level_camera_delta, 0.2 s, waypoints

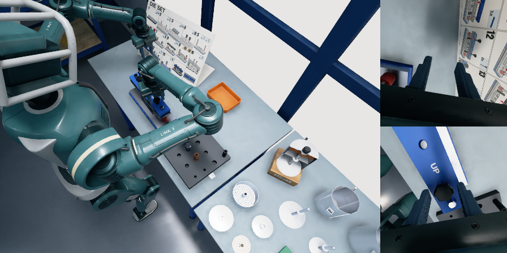R -142 798 566, 0 100 4, 91 -2 42, 45. L -218 840 884, 0 100 0, 80 0 60, 40. Base. Camera 1808, 0 88 48, 100 -1 0

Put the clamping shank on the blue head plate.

R500486499 B500500500
